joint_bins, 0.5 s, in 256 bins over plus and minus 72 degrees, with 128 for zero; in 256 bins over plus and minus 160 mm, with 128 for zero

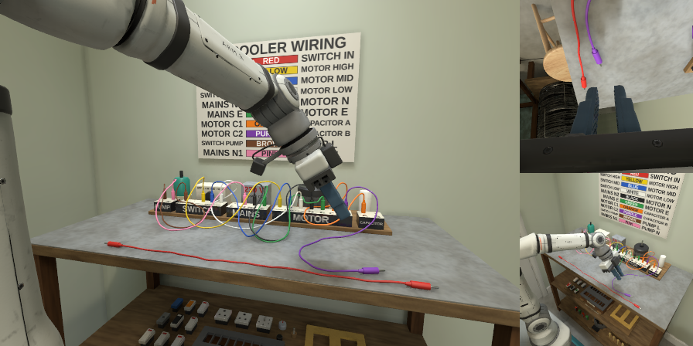R joints 22 -9 112 -30 58 -103, 418 -250 122, 17 -53 -83, 98 9 15, 17. Torso joints 200. Camera -55 -208 248, 97 22 -14, 22 -97 0

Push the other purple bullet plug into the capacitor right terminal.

127 131 145 106 112 132 39 128
